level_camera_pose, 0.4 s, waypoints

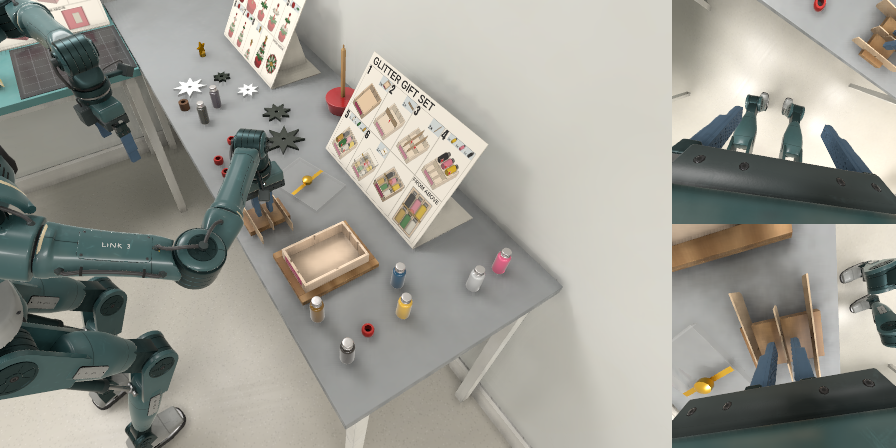R -180 830 724, 0 100 0, -86 0 -51, 20. L -473 637 745, 0 100 0, 74 0 -67, 110. Base. Camera 868, 0 78 63, 100 0 0
R455707431500600500414500449020 L382659436500600500574500433110 B500500500

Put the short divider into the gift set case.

R455707431500600501414500449000
